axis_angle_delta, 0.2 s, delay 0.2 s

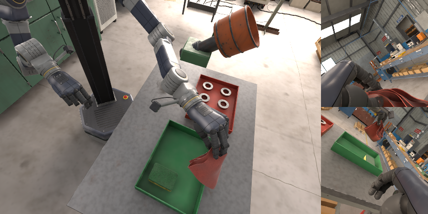R 480 -67 983, 30 17 -94, 82 47 34, 28, tips 15 26 124, 23 68 125, 7 68 125, -10 40 66, -21 39 59. L 853 249 1086, 71 12 -69, -68 -12 -72, 2, tips 15 -37 126, 24 -53 126, 8 -54 127, -10 -43 56, -22 -41 51. Camera 924 19 1511, -50 28 -82, 40 92 7

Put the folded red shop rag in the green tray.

right position: 0.0 0.0 0.0; gripper: 2.7; thumb: 0.0 0.0 0.0; index: 0.0 0.1 0.0; middle: 0.0 0.0 0.0; ring: 0.0 0.0 0.0; little: 0.0 0.0 0.0
left position: -0.6 -0.9 -3.0; rotation: -0.01 0.32 -0.95 3.7; gripper: 0.0; thumb: 0.1 -1.9 -0.7; index: -0.2 1.0 -0.4; middle: -0.2 1.1 -0.6; ring: 0.0 0.0 0.0; little: 0.0 0.0 0.0
